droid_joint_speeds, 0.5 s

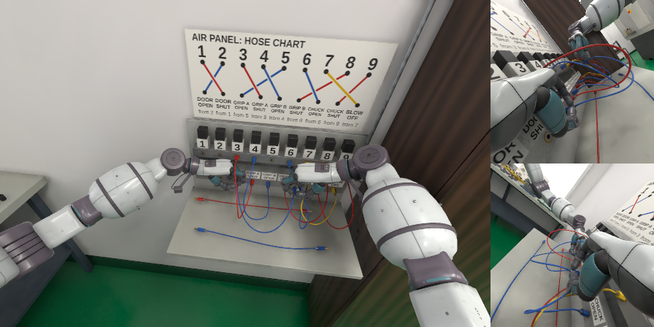R joints 81 23 -58 60 114 -76 -82, 817 -12 172, 6 35 -94, -25 91 33, 0, tips 24 44 134, 27 71 136, 9 55 79. L joints 49 40 -31 83 105 -43 -63, 816 196 105, 40 -46 -80, -41 68 -60, 0, tips 26 -44 134, 27 -71 136, 9 -55 79. Torso joints 537. Base. Camera 276 -102 708, 70 35 -63, 48 -88 4

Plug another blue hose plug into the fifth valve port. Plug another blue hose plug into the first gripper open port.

[0.00, 0.00, 0.00, 0.00, 0.00, 0.00, 0.00, 1.00, 0.000, 0.000, 0.000, 0.000, 0.000, 0.000, 0.000, 0.000, 0.000, -0.05, 0.02, 0.01, 0.07, -0.07, 0.12, 0.00, 1.00, 0.000, 0.000, 0.000, 0.000, 0.000, 0.000, 0.000, 0.000, 0.000, 0.000, 0.000, 0.000, 0.000]
